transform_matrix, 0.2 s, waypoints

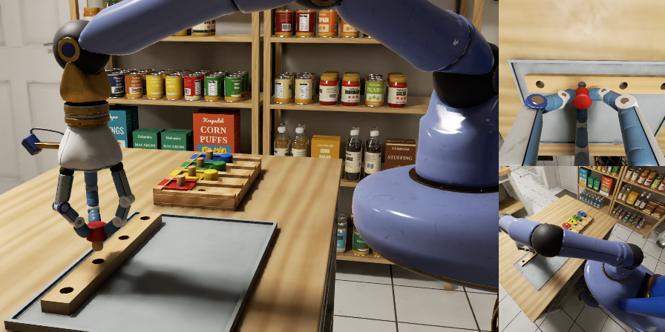R 594 232 85, 0 0 -100, -50 -87 0, 25, tips 0 -19 146, 18 10 146, -18 11 146. Base. Camera 227 916 384, 19 -94 -27, -98 -20 0
matrix: 0.869 -0.496 0.004 0.594 -0.496 -0.869 0.002 0.232 0.002 -0.003 -1.000 0.085; gripper: 0.025; thumb: 0.000 -0.019 0.146; index: 0.018 0.010 0.146; middle: -0.018 0.011 0.146
base: 0.000 0.000 0.000

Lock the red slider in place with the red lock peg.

matrix: 0.865 -0.501 0.002 0.595 -0.501 -0.865 0.009 0.231 -0.003 -0.008 -1.000 0.096; gripper: 0.010; thumb: 0.000 -0.003 0.139; index: -0.003 -0.001 0.135; middle: 0.001 0.000 0.135
